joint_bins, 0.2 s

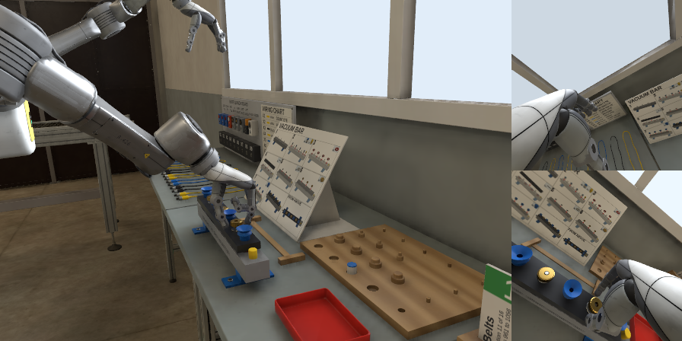R joints -9 97 -29 124 27 -39 82, 477 -523 98, 0 0 -100, 97 -23 0, 22, tips 14 24 134, 16 77 135, 7 47 80, -11 44 71. L joints 111 36 -67 69 -102 90 -124, 673 -30 506, 0 0 -100, -100 0 0, 104, tips 9 10 133, 25 -112 135, 6 -113 135, -11 -113 131. Torso joints 759. Camera 85 -1242 415, 51 82 -24, 84 -54 -5

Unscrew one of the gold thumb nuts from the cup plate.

146 106 127 137 133 58 168 53 128 128 128 128 128 128 128 128 128 128 128 128 128 128 128 128 128 128 128 255 128 128 128 128 128 128 128 128 128 128 128 128 128
